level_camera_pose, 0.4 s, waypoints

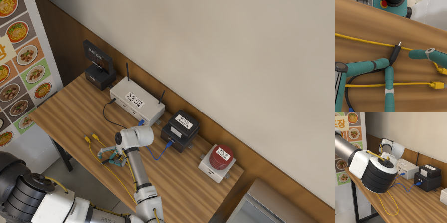R -128 1317 513, -47 88 1, -47 -26 84, 26, tips 0 -11 200, 35 20 200, -7 0 201. Base. Camera 1335, 9 86 51, 99 -10 0
R468829378453588501453474584026t500500500i500500500m500500500 B500500500

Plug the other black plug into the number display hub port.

R468829379429570509463452580022t500508498i501501501m503508495
